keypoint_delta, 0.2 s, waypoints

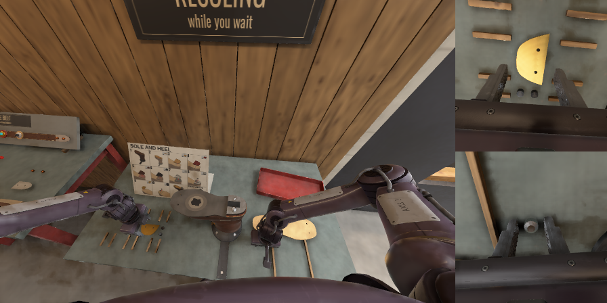R 152 787 156, 0 100 0, -100 0 10, 34. L -382 744 220, 0 100 0, 10 0 100, 62. Base. Camera 800, 0 74 68, 100 0 0

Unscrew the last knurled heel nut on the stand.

R500475501 B500500500
